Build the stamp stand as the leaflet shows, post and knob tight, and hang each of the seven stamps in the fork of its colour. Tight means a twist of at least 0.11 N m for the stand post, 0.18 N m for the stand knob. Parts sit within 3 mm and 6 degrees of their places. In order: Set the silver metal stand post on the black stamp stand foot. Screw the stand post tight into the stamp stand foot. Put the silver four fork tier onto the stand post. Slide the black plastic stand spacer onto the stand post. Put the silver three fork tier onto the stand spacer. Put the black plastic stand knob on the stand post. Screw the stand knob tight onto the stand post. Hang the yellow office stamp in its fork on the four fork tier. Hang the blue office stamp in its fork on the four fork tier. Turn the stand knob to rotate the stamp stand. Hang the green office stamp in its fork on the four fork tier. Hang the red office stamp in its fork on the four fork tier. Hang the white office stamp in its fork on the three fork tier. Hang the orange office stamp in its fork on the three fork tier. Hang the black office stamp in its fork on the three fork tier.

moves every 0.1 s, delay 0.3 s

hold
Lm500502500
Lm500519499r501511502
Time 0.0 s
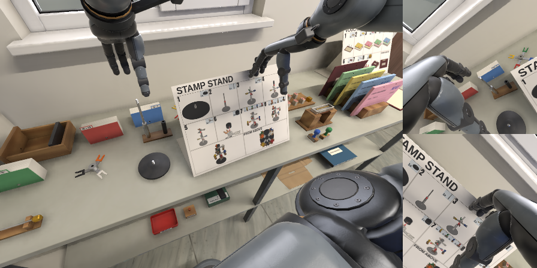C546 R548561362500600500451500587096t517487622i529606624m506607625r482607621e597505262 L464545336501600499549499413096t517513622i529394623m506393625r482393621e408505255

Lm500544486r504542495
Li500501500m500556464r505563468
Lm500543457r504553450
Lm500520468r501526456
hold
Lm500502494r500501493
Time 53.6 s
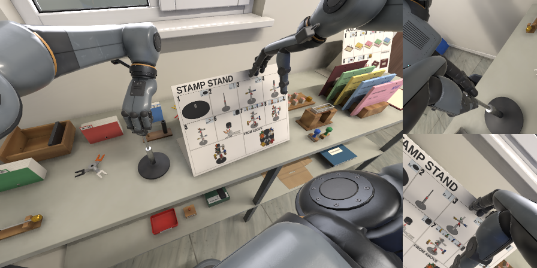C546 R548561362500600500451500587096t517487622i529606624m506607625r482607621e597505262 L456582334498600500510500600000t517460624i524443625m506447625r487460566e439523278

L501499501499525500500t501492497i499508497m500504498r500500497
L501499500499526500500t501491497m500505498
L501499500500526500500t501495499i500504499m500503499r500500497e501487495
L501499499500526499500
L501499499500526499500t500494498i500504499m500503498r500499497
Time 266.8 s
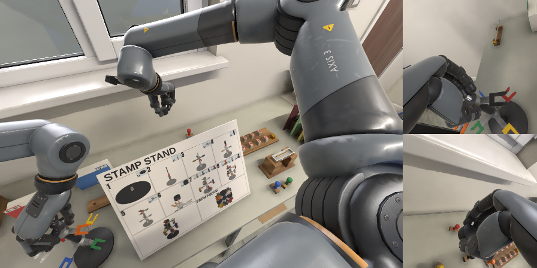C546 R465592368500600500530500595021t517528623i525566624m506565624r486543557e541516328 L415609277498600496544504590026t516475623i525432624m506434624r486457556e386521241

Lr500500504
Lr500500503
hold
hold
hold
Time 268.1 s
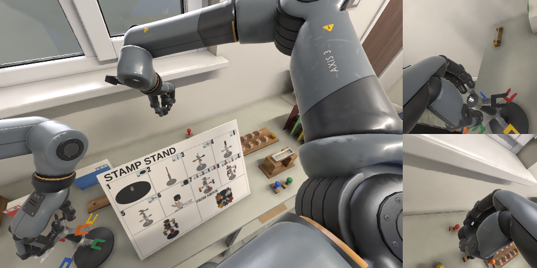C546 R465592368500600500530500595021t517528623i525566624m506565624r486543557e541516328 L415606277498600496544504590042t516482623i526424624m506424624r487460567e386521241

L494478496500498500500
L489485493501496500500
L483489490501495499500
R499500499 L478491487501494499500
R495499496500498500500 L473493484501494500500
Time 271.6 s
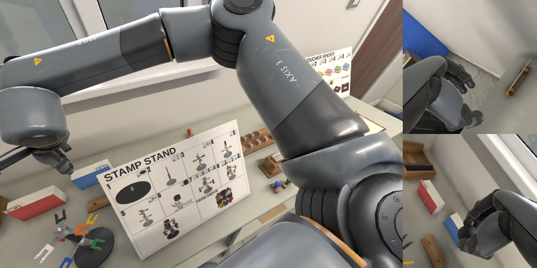C546 R411590307500600500416500554021t517528624i525566624m506565625r486543557e513520324 L360590245500600501493499600042t516482623i526424624m506424624r487460567e380525190

R499503480500486500500
R500503480500485501500
R501503480500485501500
R503504480500485500500t501514496i499492498
R505505479499485500500
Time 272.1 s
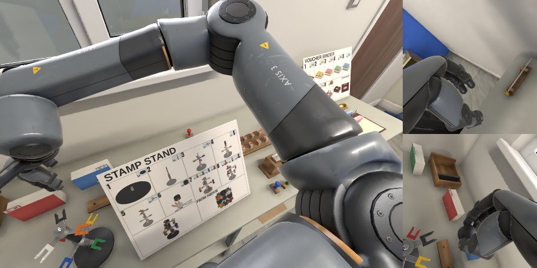C546 R409592296500600500404500528021t517528624i525566624m506565625r486543557e512523325 L361591245500600501493499600042t516482623i526424624m506424624r487460567e380525190

R507506478499485500500e501506502
R509507478500486500500
R510508480500487500500
R510509482500489500500
R508508486500492500500
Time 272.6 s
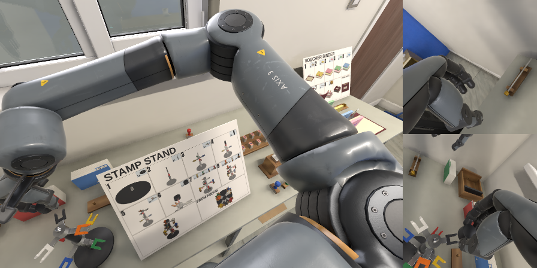C546 R411594284500600500400500500021t517528624i525566624m506565625r486543557e512527326 L361590245500600501493499600042t516482623i526424624m506424624r487460567e380525189

R506506490499495500500
R503504495
R501501498500499500500
hold
hold
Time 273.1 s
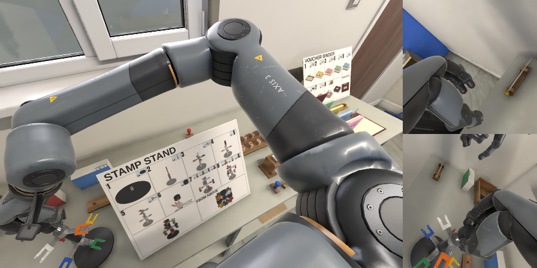C546 R416598277499600500401499484021t517528624i525566624m506565625r486543557e513530328 L361590245500600501493499600042t516482623i526424624m506424624r487460567e380525190

R501502500
R501504501
R501505501
R501505501
hold
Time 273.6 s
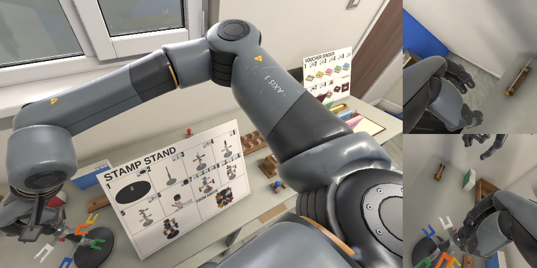C546 R416599276499600500401500483021t517528624i525566624m506565625r486543557e513530328 L361590245500600501493499600042t516482623i526424624m506424624r487460567e380525190

hold
R500500500
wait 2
R500501500
R500502500
R500502500
R500502500
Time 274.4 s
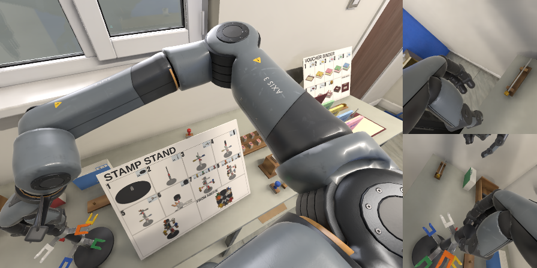C546 R416601277499600500401499483021t517528624i525566624m506565625r486543557e513531328 L361590245500600501493499600042t516482623i526424624m506424624r487460567e380525190

R500502499
hold
R500501500
R500502500
R501502500
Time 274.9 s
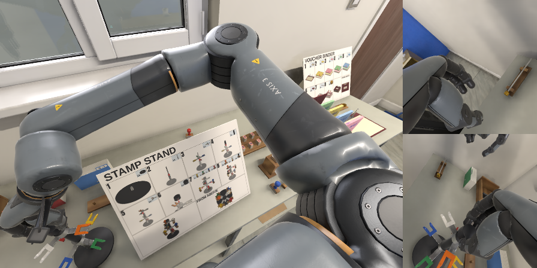C546 R416602277500600500401499483021t517528624i525566624m506565625r486543557e512532328 L361590245500600501493499600042t516482623i526424624m506424624r487460567e380525190

R501502500
R500502500
hold
R500501500
R500502500
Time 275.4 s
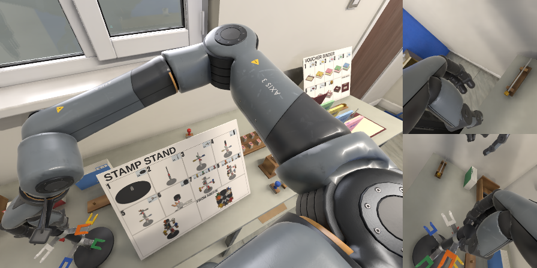C546 R416603277499600500401499483021t517528624i525566624m506565625r486543557e512532328 L361590245500600501493499600042t516482623i526424624m506424624r487460567e380525190

R500502499t500513496m500494497
R501502499
R501503500
R500500500
hold
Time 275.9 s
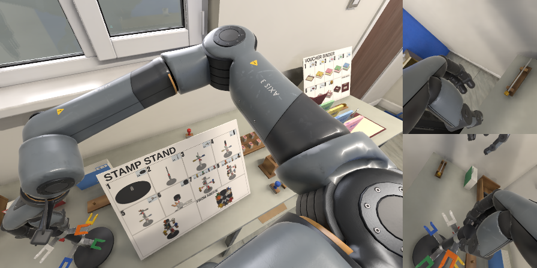C546 R416604277499600500401499483021t517528624i525566624m506565625r486543557e512532328 L361590245500600501493499600042t516482623i526424624m506424624r487460567e380525189

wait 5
R501500500
hold
R500500500500501499500
R500500500500506500500
R501501500500512500500
R501501499500519500500t503514496i500493498
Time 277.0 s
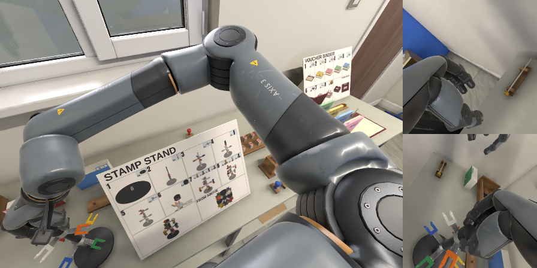C546 R416604277500600500401500484021t516528623i525566624m506565624r486543557e512532328 L361590245500600501493499600042t516482623i526424624m506424624r487460567e380525190

R500501500500525500500
R500501500500528499500
R500500500501529499500
R500500499501528500500
R500501499500528500500
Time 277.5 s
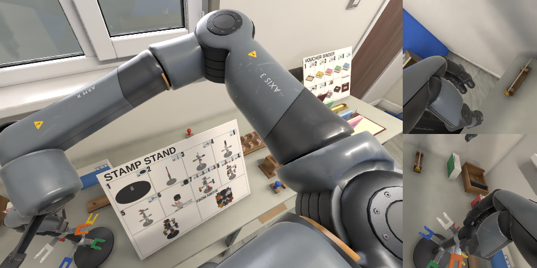C546 R416604277500600499401500517021t516528623i525566624m506565624r486543557e508527325 L361590245500600501493499600042t516482623i526424624m506424624r487460567e380525190

R500501500500528500500
R500500500501528500500
R500500499501528499500
R500501499500528499500
R500500500500528500500
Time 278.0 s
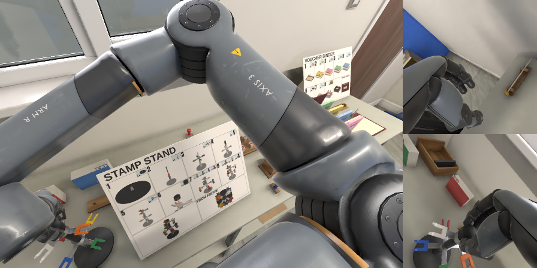C546 R416604277499600500424500565021t516528623i525566624m506565624r486543557e498522316 L360590245500600501493499600042t516482623i526424624m506424624r487460567e380525190

R500500500500528500500
R500500500500528500500
R500500500500527500500
R500500500500527500500
R500500500500528500500
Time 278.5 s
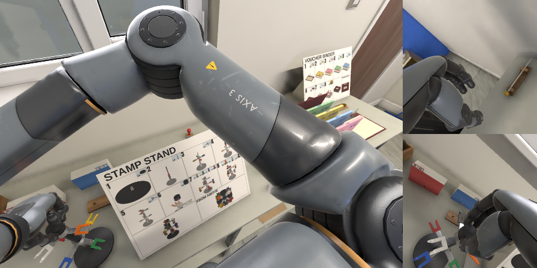C546 R416604277500600500468500595021t516528623i525566624m506565624r486543557e488523307 L361590245500600501493499600042t516482623i526424624m506424624r487460567e380525190

R500500500500528500500
R500500500500528500500
R500500500500527500500e490524493
R500500500500526500500e491533498
R500500501500522500500e494528498
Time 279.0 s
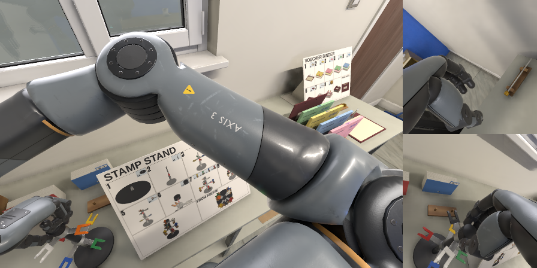C546 R416604277500600500521500598021t516528623i525566624m506565624r486543557e480528299 L361590245500600501493499600042t516482623i526424624m506424624r487460567e380525190

R500501500500515500500e496519497
R500500500500508500500
R500500500
hold
hold
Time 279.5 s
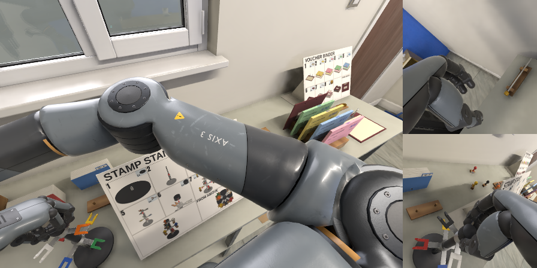C546 R416604277500600500557500582021t516528623i525566624m506565624r486543557e476541297 L361590245500600501493499600042t516482623i526424624m506424624r487460567e380525190

Rt502507498i500496499m500497499
Rt499500500i500499500m500499500
Rt500499500i500501500m500501500
Rt500499500i500502500m500502500
Rt500498500i500502500m500503500
Rt500498500i500503500m500503500
Rt500492500i501508500m500509500r500499504
Rt501493500r500499505
Rt501494500i500504500r500499505
Rr500499505
Rr500499505
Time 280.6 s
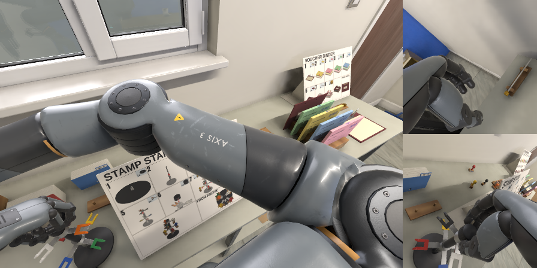C546 R416604277500600500558500581030t516524623i526571624m506570624r486543557e476542296 L361590245500600501493499600042t516482623i526424624m506424624r487460567e380525190

Rr500499504
R500500499500495500500
R500500499500486500500e503483502
R500500500500475500500e507467503
R501500500500464500500e512462506
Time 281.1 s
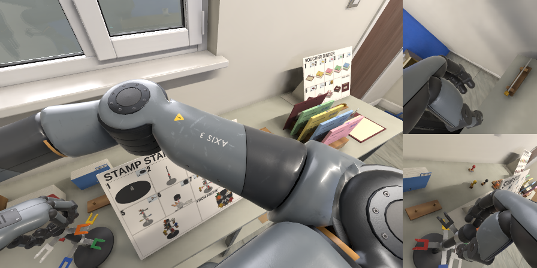C546 R416604277500600500558500581041t517518623i526575624m506576624r487541566e476542296 L361590245500600501493499600042t516482623i526424624m506424624r487460567e380525190

R502499500500458500500
R501499500500457500500
R501499501499457500500
R501500501499456500500
R501500500500456500500
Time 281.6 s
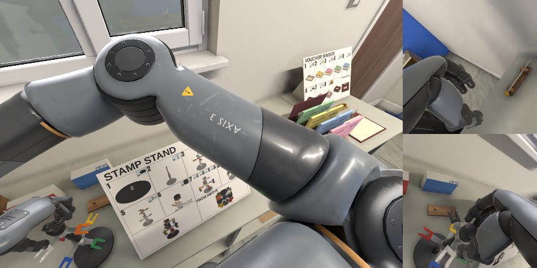C546 R416604277500600501508499600041t517518623i526575624m506576624r487541566e481527300 L361590245500600501493499600042t516482623i526424624m506424624r487460567e380525190

R501499499500457500500
R501499500500457500500
R501500501499456500500
R501500501499457500500
R501500501499458500500
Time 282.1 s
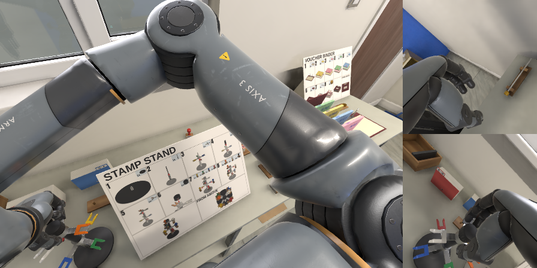C546 R416604276500600500431500573041t517518623i526575624m506576624r487541566e495522313 L360590245500600501493499600042t516482623i526424624m506424624r487460567e380525190

R500500501499462500500
R499500502499471501500
R498500502499481501500
R499501501499491500500
hold
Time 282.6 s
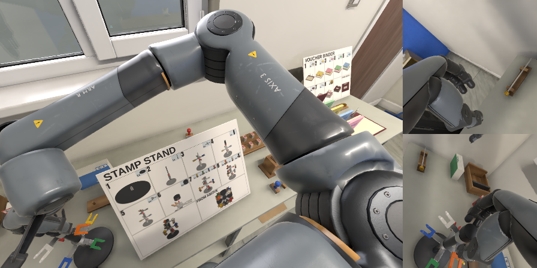C546 R416604276500600501400500501041t517518623i526575624m506576624r487541566e509528325 L360590245500600501493499600042t516482623i526424624m506424624r487460567e380525189

Re499496499
hold
hold
Rt500505500i500496500m500496500
hold
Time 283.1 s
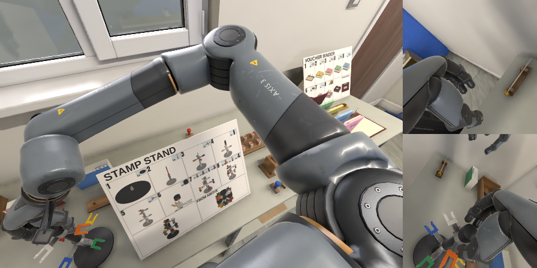C546 R416604277499600500401499483041t517518623i526575624m506576624r487541566e512532328 L361590245500600501493499600042t516482623i526424624m506424624r487460567e380525189

Ri500496500m500496500
Rt500503500i500496500m500496500
Rt500503500i500496500m500496500
Rm500496500
Rt500503500i500496500m500496500
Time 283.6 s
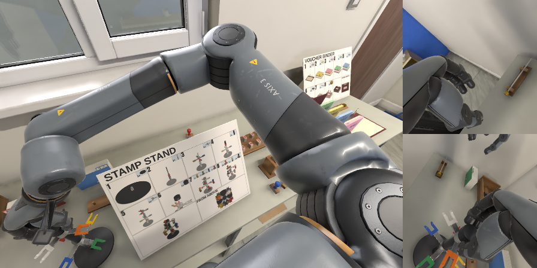C546 R416604276499600500401499483033t517522623i526572624m506572624r487541566e511532328 L361590245500600501493499600042t516482623i526424624m506424624r487460567e380525190

Rt500503500m500496500
Rt500503500i500499500m500496500
Rt500499500m500501500
Rt500505499i500498499m500498499
Rt501510498i500495499m500496498r500500497
Rt501509498i500496499m500496499
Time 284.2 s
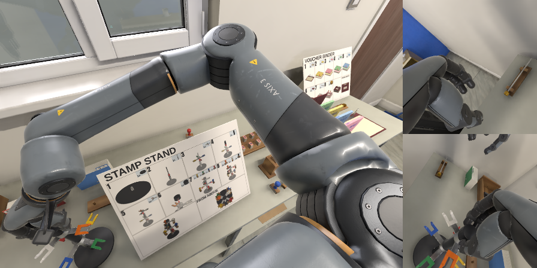C546 R416604277499600500401499483025t517526623i525567624m506567624r487541566e511532328 L361590245500600501493499600042t516482623i526424624m506424624r487460567e380525190

Rt501509498i500495499m500496499r500500497
R500499499500503500500r500500497
R500500499500510500500t501510498i499494499m500495499r500500497
R501501499500519500500m500494498
R501500499500527500500i499494499r500500497
R500500499501532499500t502512497i499493498m500493498
R500501499501534499500t502513497i499492498r500501497
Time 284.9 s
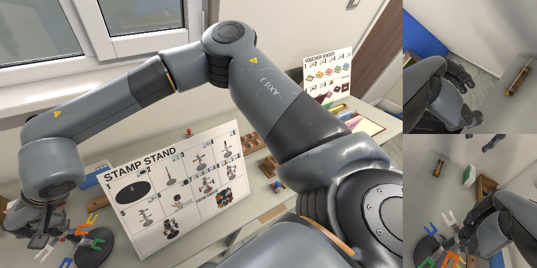C546 R416604276500600499400499490022t516528623i525566624m506566624r487541562e510530326 L361590245500600501493499600042t516482623i526424624m506424624r487460567e380525189

R500500499500535500500t502514496m500493497
R500500500500535500500
R500500499501535500500r500501499
R500500499501535500500
R500500499500534500500
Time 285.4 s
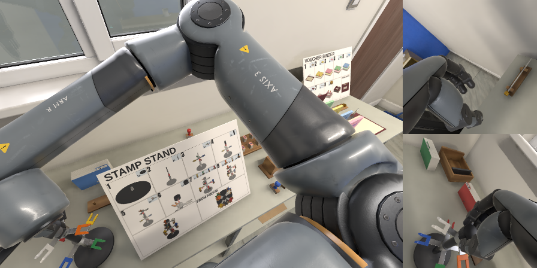C546 R416604277500600499412500547021t516528623i525566624m506565624r487541558e501522318 L361590245500600501493499600042t516482623i526424624m506424624r487460567e380525190

R500500500500534499500
R500500500500534499500
R500500499500534500500
R500500500500534500500
R500500500500534499500
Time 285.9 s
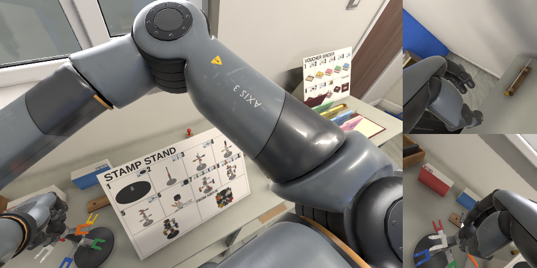C546 R415605277499600500453500588021t516528623i525566624m506565624r486542557e489522307 L361590245500600501493499600042t516482623i526424624m506424624r487460567e380525190

R500500500500534499500e485520486
R500500500500534500500e488531493
R500500500500531500500e491534496
R501500500500524500500e494528497
R501500500500515500500
